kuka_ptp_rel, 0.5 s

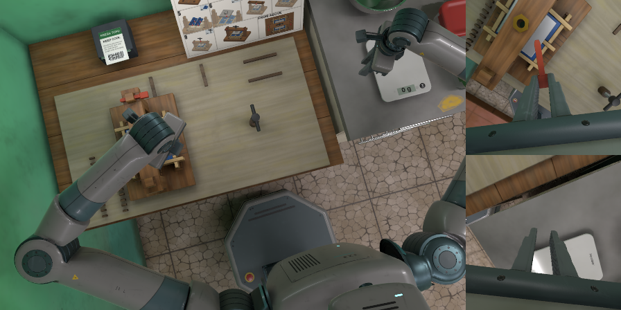R joints 86 54 -76 103 -90 101 -8, 593 -338 165, 0 0 -100, 84 -54 0, 24. L joints 104 54 -89 118 102 -97 109, 518 278 230, 1 0 -100, 69 -72 1, 17. Torso joints 718. Base. Camera 358 157 1199, 9 -3 -100, -29 -96 0

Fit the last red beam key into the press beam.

R: PTP_REL {A1 -0.07, A2 -0.04, A3 -0.04, A4 -0.11, A5 -0.06, A6 -0.07, A7 -0.08}
L: PTP_REL {A1 0.39, A2 5.31, A3 -1.83, A4 11.68, A5 -0.14, A6 2.94, A7 39.32}
L: GRIP(0.0)
